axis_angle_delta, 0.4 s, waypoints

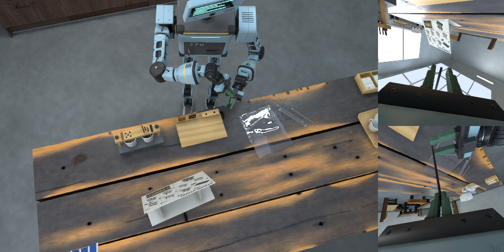R 479 157 1130, 29 63 -72, -91 42 1, 5. L 468 159 959, 91 -42 -1, 42 91 0, 26. Base. Camera 1390 -88 2741, -40 0 -92, -1 100 0

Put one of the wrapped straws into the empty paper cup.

right position: 1.1 -5.5 0.0; rotation: 0.01 0.00 -1.00 11.4; gripper: 0.0
left position: -2.8 2.5 -0.3; rotation: -0.19 0.85 0.49 5.0
